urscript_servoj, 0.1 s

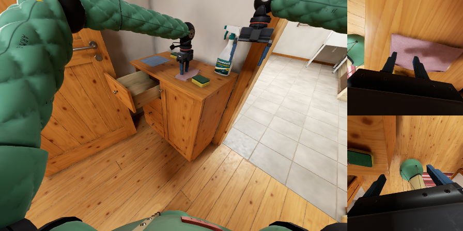R joints 117 56 -100 103 -61 103 -104, 706 -319 1029, -20 8 -98, -44 -90 1, 110. L joints 115 12 -118 76 120 -76 106, 888 -58 900, 0 0 -100, 79 -62 0, 44. Torso joints 458. Camera 145 -2 1221, 72 1 -70, 2 -100 0
servoj([2.0345, 0.9699, -1.7371, 1.7893, -1.0722, 1.7941, -1.8206]) # right
rq_move(0) # right
servoj([2.0056, 0.2112, -2.0587, 1.3260, 2.0861, -1.3177, 1.8539]) # left
rq_move(153) # left
set_torso([0.458])

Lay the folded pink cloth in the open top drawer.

servoj([2.0345, 0.9709, -1.7369, 1.7895, -1.0723, 1.7943, -1.8214]) # right
servoj([1.9891, 0.2194, -2.0668, 1.3541, 2.0617, -1.2923, 1.8817]) # left
